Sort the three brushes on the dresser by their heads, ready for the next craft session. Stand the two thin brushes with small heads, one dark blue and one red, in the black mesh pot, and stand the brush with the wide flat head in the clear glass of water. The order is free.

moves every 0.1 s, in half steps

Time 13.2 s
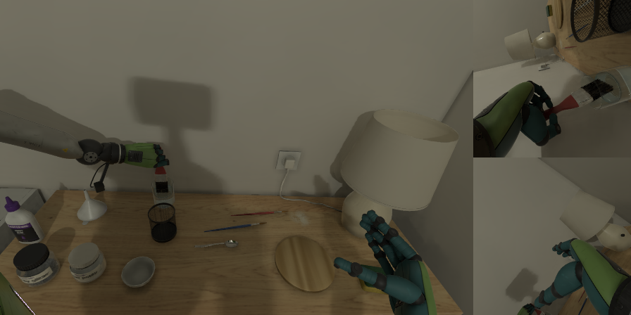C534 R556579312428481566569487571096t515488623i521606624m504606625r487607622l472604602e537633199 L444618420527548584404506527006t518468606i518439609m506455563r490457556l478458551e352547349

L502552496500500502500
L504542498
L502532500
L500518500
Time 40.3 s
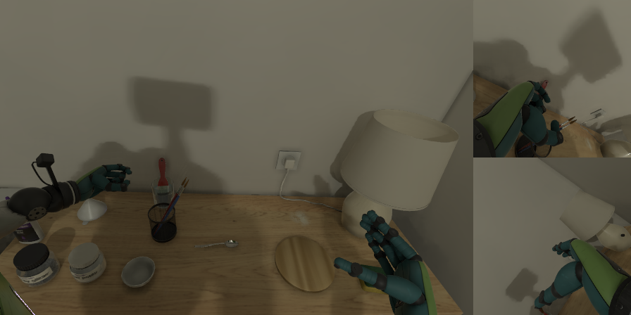C534 R556579312428481566569487571096t515488623i521606624m504606625r487607622l472604602e537633199 L435612380595519526529488405024t516481606i516426608m506457574r490459565l478461559e348607276

hold
hold
hold
hold
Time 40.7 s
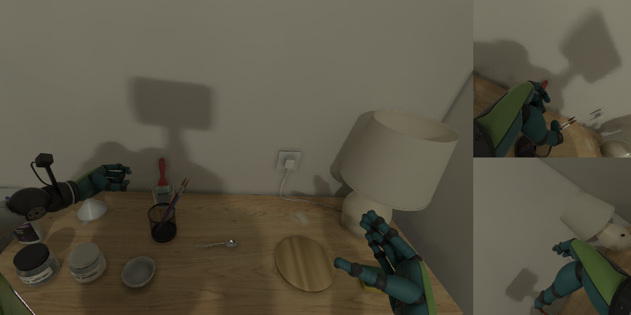C534 R556579312428481566569487571096t515488623i521606624m504606625r487607622l472604602e537633199 L434612380595518526529488405024t516481606i516426608m506457574r490460566l478461559e348607276

hold
hold
hold
hold
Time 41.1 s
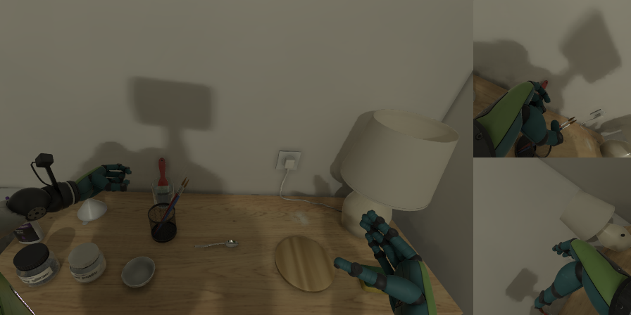C534 R556579312428481566569487571096t515488623i521606624m504606625r487607622l472604602e537633199 L434612380595518526529488405024t516481606i516426608m506457574r490460566l478460559e348607276

hold
hold
hold
hold
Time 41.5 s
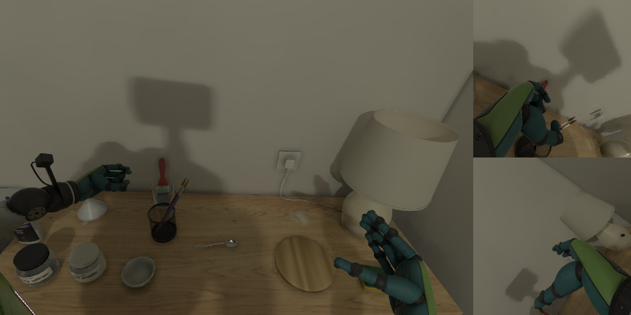C534 R556579312428481566569487571096t515488623i521606624m504606625r487607622l472604602e537633199 L434612380595518526529488405024t516481606i516426608m506457574r490460566l478460559e348607276

done
